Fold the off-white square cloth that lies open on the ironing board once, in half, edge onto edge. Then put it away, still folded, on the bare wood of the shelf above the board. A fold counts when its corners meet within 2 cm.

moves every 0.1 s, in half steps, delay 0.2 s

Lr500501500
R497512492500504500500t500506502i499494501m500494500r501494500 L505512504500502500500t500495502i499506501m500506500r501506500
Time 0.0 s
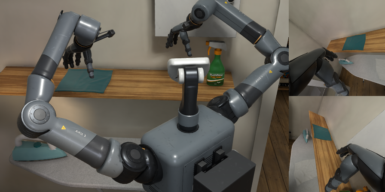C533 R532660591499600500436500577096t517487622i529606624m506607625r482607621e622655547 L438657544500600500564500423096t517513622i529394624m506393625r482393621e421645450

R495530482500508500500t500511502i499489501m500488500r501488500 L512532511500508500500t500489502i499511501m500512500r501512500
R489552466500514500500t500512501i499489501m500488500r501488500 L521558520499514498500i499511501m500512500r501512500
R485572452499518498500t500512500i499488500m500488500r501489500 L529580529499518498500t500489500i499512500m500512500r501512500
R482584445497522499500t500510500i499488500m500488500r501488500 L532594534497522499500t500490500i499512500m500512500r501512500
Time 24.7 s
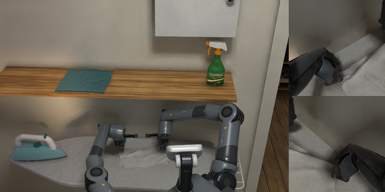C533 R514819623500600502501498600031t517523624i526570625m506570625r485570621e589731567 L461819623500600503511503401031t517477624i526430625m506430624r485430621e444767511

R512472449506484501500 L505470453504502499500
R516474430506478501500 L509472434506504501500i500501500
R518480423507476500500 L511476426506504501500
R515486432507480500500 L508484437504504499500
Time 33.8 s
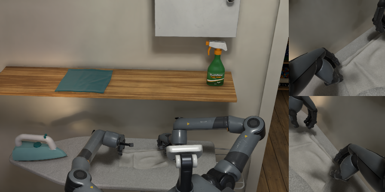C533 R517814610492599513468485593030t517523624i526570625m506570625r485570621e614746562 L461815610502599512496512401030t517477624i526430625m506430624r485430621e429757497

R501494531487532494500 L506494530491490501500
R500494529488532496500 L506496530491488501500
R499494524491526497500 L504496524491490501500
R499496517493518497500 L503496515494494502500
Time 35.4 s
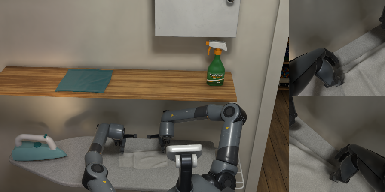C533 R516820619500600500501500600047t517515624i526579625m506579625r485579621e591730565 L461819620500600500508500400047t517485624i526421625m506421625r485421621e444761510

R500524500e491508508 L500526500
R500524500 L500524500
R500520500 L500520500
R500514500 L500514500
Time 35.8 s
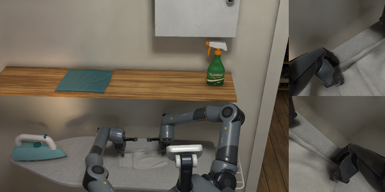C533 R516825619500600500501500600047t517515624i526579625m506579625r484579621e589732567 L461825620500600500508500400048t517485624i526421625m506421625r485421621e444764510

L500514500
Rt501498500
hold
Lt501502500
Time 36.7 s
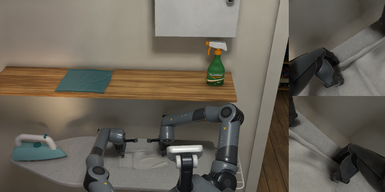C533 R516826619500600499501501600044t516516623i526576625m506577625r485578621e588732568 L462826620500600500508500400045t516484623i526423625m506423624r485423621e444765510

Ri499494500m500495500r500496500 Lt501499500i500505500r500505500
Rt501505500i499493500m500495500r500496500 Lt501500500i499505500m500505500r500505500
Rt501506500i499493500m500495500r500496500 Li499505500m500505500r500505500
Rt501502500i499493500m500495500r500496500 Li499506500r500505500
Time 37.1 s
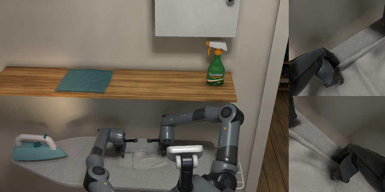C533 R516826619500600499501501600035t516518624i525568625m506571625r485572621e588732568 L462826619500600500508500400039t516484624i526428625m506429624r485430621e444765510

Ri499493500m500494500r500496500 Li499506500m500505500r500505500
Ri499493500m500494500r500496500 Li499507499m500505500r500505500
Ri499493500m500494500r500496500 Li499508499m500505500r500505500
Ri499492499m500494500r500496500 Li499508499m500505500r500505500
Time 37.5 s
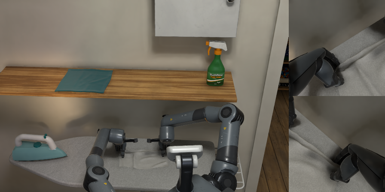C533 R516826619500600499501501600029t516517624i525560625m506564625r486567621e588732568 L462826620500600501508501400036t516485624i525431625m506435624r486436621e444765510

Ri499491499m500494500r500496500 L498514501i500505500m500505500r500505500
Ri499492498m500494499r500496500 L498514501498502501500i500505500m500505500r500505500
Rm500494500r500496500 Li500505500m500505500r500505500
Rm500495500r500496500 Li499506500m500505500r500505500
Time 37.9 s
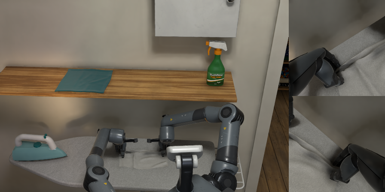C533 R516826619500600499501501600021t516516624i524552625m506557625r486562621e588732567 L462826620500600500508500400028t516485623i525439625m506441625r486442621e444765510

Rm500495500r500496500 L498514501i499506500m500505500r500505500
Rt501512499i500498499m500498499r501494500 L498514501497500499500i499507499m500505500r500506500
Rt502524496i499492497m500496498r501490500 Li499509499m500505500
Rt504535491i499487494m500493496 L499516498i499509498m500504500
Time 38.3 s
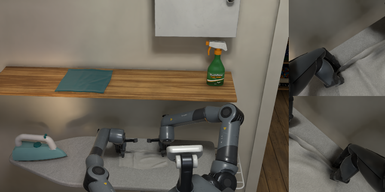C533 R516826619500600499501501600015t516516624i523546624m506550625r486557621e588732568 L462826620500600501508501400023t517484624i524442626m506447625r487448621e444765510

Rt504535489i499489494m500492496 Lt500490499i500505498m500502499
Rt504528490 Lt501478497i499509496m500504498
Rt504528490m500495498 Lt503468492i499513494m500507496
Lt504466490i499514494m500508496
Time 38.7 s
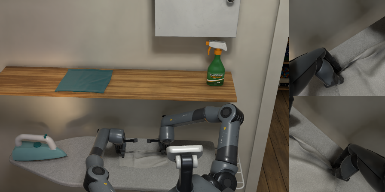C533 R516826619500600499501501600000t516529623i523542622m506544622r487548621e588732568 L462826620501600500508500400014t517482623i524451624m506452624r487452621e444766510

Rt504528490 L498512504i499513495
Lt503474491
Rt504528489 Lt503472490i499514493
Ri499487493
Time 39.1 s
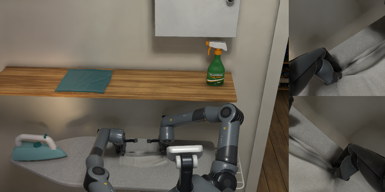C533 R516826619500600500501500600000t516531623i523544622m506544622r487547621e588732568 L462826619501600500508500400000t517470622i523455623m506454623r487452621e444766510

Lm500507496
Lt504472489
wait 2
R501502504 L499504503
R495492503502500499500 L503494501501500502500
R494476499 L502478499
R496460493 L500462493
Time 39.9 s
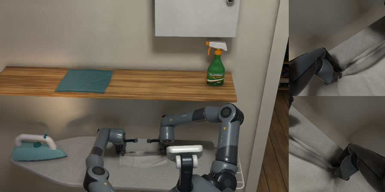C533 R516826619500600500501500600000t516532623i523544623m506544623r487547621e588732567 L462826619501600500508500400000t516469623i523455623m506455623r487452621e444765510

R499452484 L501450483
R498450475 L499448474
R497448463 L500446464
R497446452 L498444453500498500500
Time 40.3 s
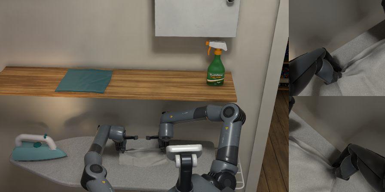C533 R515819618500600501501499600000t516532623i523544623m506544623r487547621e591731566 L462819618500600501508501400000t516469623i523455623m506455623r487452621e442760509

R497444445500498500500 L498440446
R497442442e533508488 L497440442497498499500
R498444436 L498442436497498499500
R497446430502500499500 L498444432500496500500
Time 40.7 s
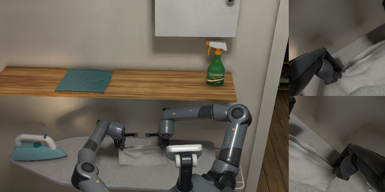C533 R515807608500600501501499600000t516532623i523544623m506544623r487547621e598730562 L462807609500600501509501400000t516469623i523455623m506455623r487452621e435750501

R493448425504500499500 L496448426e469450436
R494448420506502498500 L496448421500496500500
R494448420504502499500 L496448421
R495452424504502499500 L496450426500498500500
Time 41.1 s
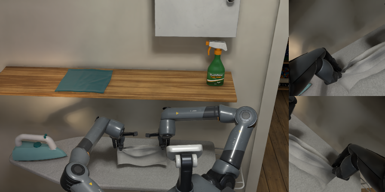C533 R514795594500600503500497600000t516532623i523544623m506544623r487547621e603730560 L462795594500600502511502401000t516469623i523455623m506455623r487452621e428740488

R497462437504502499500 L496460440500498500500
R497472456 L497472456
R497484478 L499486477497498499500
hold
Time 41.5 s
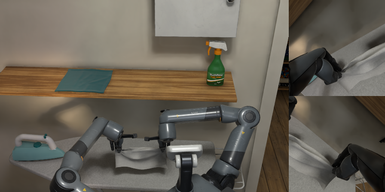C533 R514785578500600507502493600000t516532623i523544623m506544623r487547621e603727556 L461785579500600503513503401000t516469623i523455623m506454623r487452621e423734475

hold
R500502500
hold
hold
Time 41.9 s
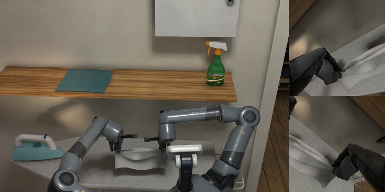C533 R514783575500600507502493600000t516532623i523544623m506544623r487547621e602725555 L461783576500600502514502401000t516469623i523455623m506454623r487452621e423733472

hold
hold
hold
hold
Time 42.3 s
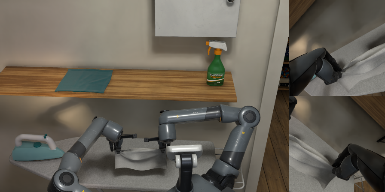C533 R514783575500600507502493600000t516532623i523544623m506544623r487547621e602725555 L461783576500600502514502401000t516469623i523455623m506454623r487452621e423733472

hold
hold
hold
hold
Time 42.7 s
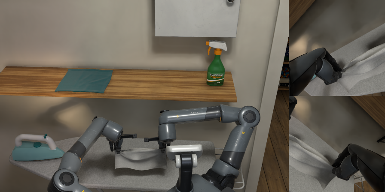C533 R514783575500600507502493600000t516532623i523544623m506544623r487547621e602725555 L461783576500600502514502401000t516469623i523455623m506454623r487452621e423733472

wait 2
R500496500 L500496500
R500488500e501494504 L500488500e502488499
R500478500e501482504 L500478500e500476500
R502468499e501466502 L500466500e500464500
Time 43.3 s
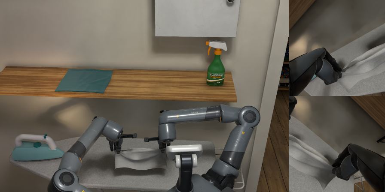C533 R514783575500600507502493600000t516532623i523544623m506544623r487547621e602725555 L461783576500600502514502401000t516469623i523455623m506454623r487452621e423733472

R502456499e502458499 L502456499e500458500
R500446500e502456499 L502446499e502454499
R500448500e502458499 L500448500e502456499
R500456500e500460500 L500456500e499460498
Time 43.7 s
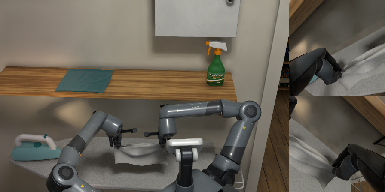C533 R514774575500600507502493600000t516532623i523544623m506544623r487547621e602719555 L461774576500600502514502401000t516469623i523455623m506454623r487452621e423726472

R500460500e500460500 L500460500e499460498
R500462500e500460500 L500462500e499460498
R500460500e500460500 L500460500e500460500
R500462500e500460500 L502462499e500460500
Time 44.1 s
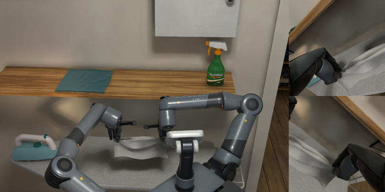C533 R514764575500600507502493600000t516532623i523544623m506544623r487547621e603710555 L461764576500600502514502401000t516469623i523455623m506454623r487452621e423717472

R500460500e500460500 L500460500e499460498
R499460498e500460500 L500460500e499460498
R499460498e500460500 L500460500e499460498
R502462499e500460500 L500462500e499462498
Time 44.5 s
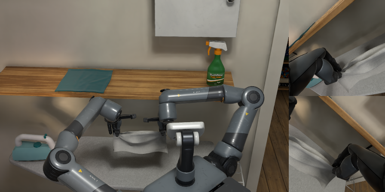C533 R514756575500600507502493600000t516532623i523544623m506544623r487547621e603702555 L461756576500600502514502401000t516469623i523455623m506454623r487452621e423708472

R502462499e500460500 L500462500e499460498
R500460500e500460500 L502460499e499460498
R500460500e500460500 L502460499e499460498
R500464500e500460500 L500464500e499462498
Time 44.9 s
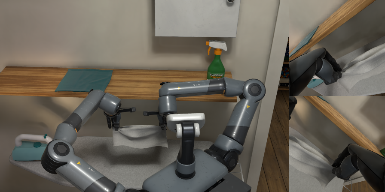C533 R514747575500600507502493600000t516532623i523544623m506544623r487547621e603693555 L461747576500600502514502401000t516469623i523455623m506454623r487452621e423699472

R500474500e498460501 L498474501e497464499
R500486500e498474501 L500486500e497476499
hold
hold
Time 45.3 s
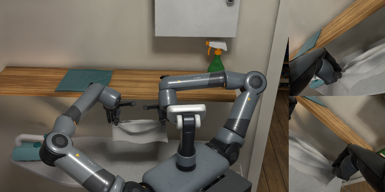C533 R514741575500600507502493600000t516532623i523544623m506544623r487547621e602685555 L461741576500600502514502401000t516469623i523455623m506454623r487452621e423691472

hold
hold
L499498498
R499492498503500501500 L499492498
R499472498504502499500 L501472502504500499500
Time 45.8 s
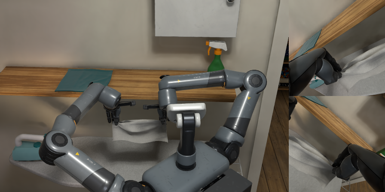C533 R514741575500600507502493600000t516532623i523544623m506544623r487547621e602683555 L461741576500600502514502401000t516469623i523455623m506454623r487452621e423690472

R501446497507504500500 L502448503510498501500
R502420496509506499500 L502420503514496503500
R503400493512508499500 L503400505517496503500
R502392496514508500500 L504392507519496504500
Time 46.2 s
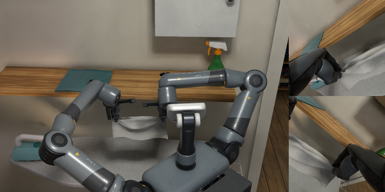C533 R514735575500599510503490599000t516532623i523544623m506544623r487547621e602682554 L461735577500600505515505401000t516469623i523455623m506454623r487452621e423689471

R502398506516508499500e487480480 L504400517519498504500e520470494
R504414531515508497500 L508416540521500503500
R508438559515506497500 L510438565521500503500
R511468584513502498500 L512468586521502503500
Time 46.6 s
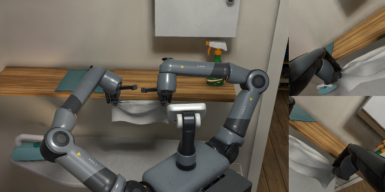C533 R514713575501598520508480598000t516532623i523544623m506544623r487547621e601678549 L462713579497598519517519403000t516469622i523455623m506454623r487452621e426683469

R511490596512500499500 L514490597519506504500
R512502598512500499500 L512502598518506502500
R512506593512500499500 L512506593518506502500
R510510587511498498500 L510512587516504502500
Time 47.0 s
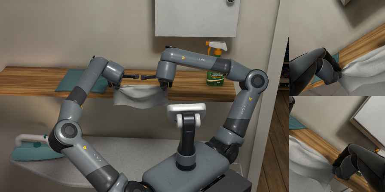C533 R515704591503596529510471595000t516532623i523544623m506544623r487547621e601678550 L464704596495594533514533407000t516469622i523455623m506454623r487452621e432682479

R508516581 L509516583510502501500
R509522578 L509524578
R509526575 L508528577
R509528575e495512518 L509528575503500501500
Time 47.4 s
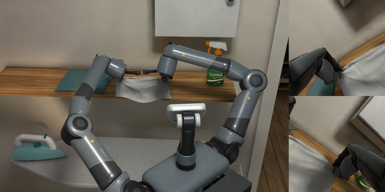C533 R517706610504594535509465593000t516532623i523544623m506544623r487547621e602681553 L466706616495591541511542410000t516469622i523455623m506454623r487452621e439687493

R508530569e493512519 L508530569
R507530553 L506532556
R506530537 L505534540
R503524522 L502526525
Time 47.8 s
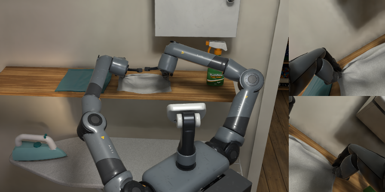C533 R519712627504594535509465593000t516532623i523544623m506544623r487547621e600683556 L467712632495591542511542410000t516469622i523455623m506454623r487452621e449695506

R501516512 L502518513
R501506504
hold
R499500498
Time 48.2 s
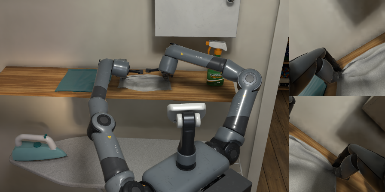C533 R520717633503594535509465593000t516532623i523544623m506544623r487547621e599684558 L468717638495590542511543410000t516469622i523455623m506454623r487452621e455701511

R499500498
Rt504525491i499488494m500496498r500501501 Lt503474491i499513494m500506497r500499500
Rt503514496i500501500m500507501r499509501 Lt502486496i500500499m500495500r499492501
Rt501495501i502521503m500523503r498519502 Lt501504500i502479503m500478501r498482501
Rt501483501i502527502m500526502r497529501 Lt500516501i503471501m500470500r498474500
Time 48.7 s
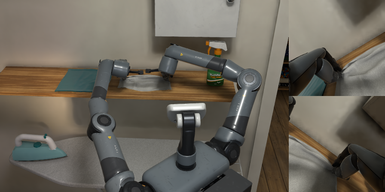C533 R520717633503593535509465593000t516532623i523545623m506545623r487548621e599684558 L468718638494590543511543410000t516469623i523455623m506454624r487452621e455701511

Rt501479502i503529500m500526501r498521500 Lt500520502i502474501m500475501r498479500
Rt500487500i502517499m500514499r499510498 Lt500513501i502484499m500487500r499489499
Rt500496500r500503498 Lt500506500r500495499
Ri500501500 Lt500505500
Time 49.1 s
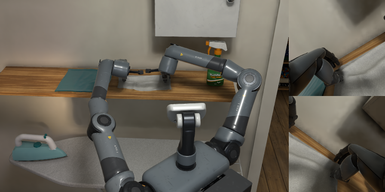C533 R520717633503593535509465593039t517518624i526573625m506573625r485575622e599684558 L468717638495590543511543410038t517480623i526427625m506425625r485426622e455701511

hold
Lt500505500
R500496500 L500500500
R500488500502500499500 L498490501502500499500t500506500
R500476500504500499500 L501478502504500499500t500505501
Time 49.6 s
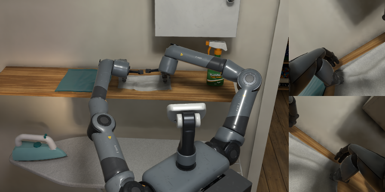C533 R520717633503593535509465593044t517516624i526577625m506577624r485577621e599684558 L468717638495590543511543410043t517482623i526423624m506423624r485423621e455701511

R500462500507500500500 L501464502507502500500t500501500
R499454496509500499500 L501454494508500502500t500498500
R499452477 L496448476t500497500
R495452453 L495450453500500500500
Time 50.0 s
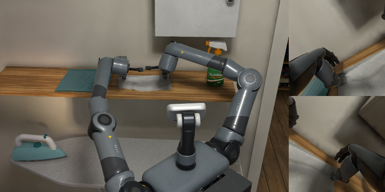C533 R520711633503592539509461592044t517516624i526577625m506577624r485577621e599683557 L468712639495589546511546412047t517486623i526423624m506423624r485423621e456700511

R489462423 L489460423494500499500
R485470402497500499500 L488470402490500499500t500499500
R487474393496502501500e506492487 L485474395490500499500
R488476395494502502500 L487474393487502499500
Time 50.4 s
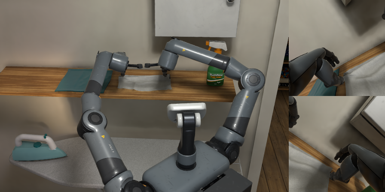C533 R519703622504592540509460591044t517516624i526577625m506577624r485577621e600681554 L467703627494589545511545412045t517484623i526423624m506423624r485423621e448692503

R490478398493500500500 L488476395487502499500
R490480406493500500500 L490478406487500499500e463474431
R491482425 L492482423489500498500e476480446
R493488447496500501500 L495488446492500498500
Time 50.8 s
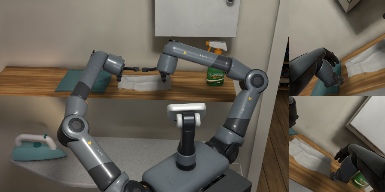C533 R516697599503593537509463592044t517516624i526577625m506577624r485577621e601679551 L464698604495592539511539409044t517484623i526423624m506423624r485423621e436684486

R497496473 L498496475
R499500496 L499498496
hold
hold
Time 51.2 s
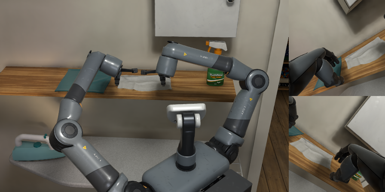C533 R515695589503594535510465593044t517516624i526577625m506577624r485577621e600676548 L463695594496594535512535407044t517484623i526423624m506423624r485423621e432681477

hold
hold
R498498494
L499500498
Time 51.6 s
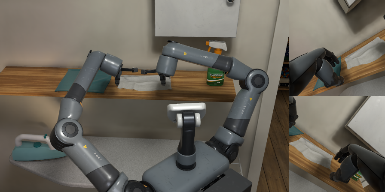C533 R515695590503594534510465593044t517516624i526577625m506577624r485577621e600676548 L464695595496594534511535407044t517484623i526423624m506423624r485423621e432681477

hold
hold
hold
hold
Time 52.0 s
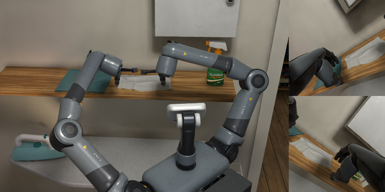C533 R515695589503594534510465593044t517516624i526577625m506577624r485577621e600676548 L463695595496594534511535407044t517484623i526423624m506423624r485423621e432681477

hold
hold
hold
hold
